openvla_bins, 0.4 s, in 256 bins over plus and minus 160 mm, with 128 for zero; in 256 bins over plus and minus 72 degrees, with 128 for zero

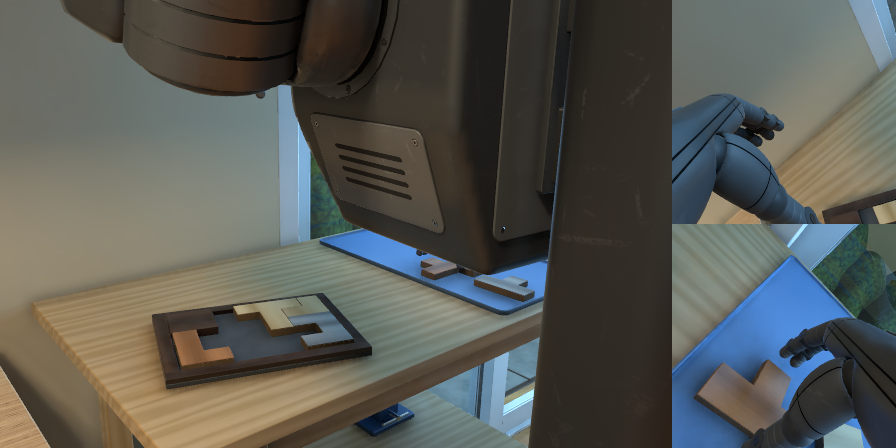R 186 56 1137, -1 96 27, -63 -22 75, 75, tips 13 -5 105, 20 83 106, 6 83 106, -9 34 55, -18 33 50. L -124 -180 850, -1 96 27, 57 23 -79, 81, tips 13 10 103, 18 -89 104, 3 -90 105, -11 -90 102, -24 -88 86. Base. Camera 1204, 1 -96 -27

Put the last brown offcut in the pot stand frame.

128 133 130 128 128 128 238 128 128 128 128 128 128 128 128 128 128 128 128 128 128 128 128 128 128 128 128 128 255 128 128 128 128 128 128 128 128 128 128 128 128 128 128 128 128 128 128
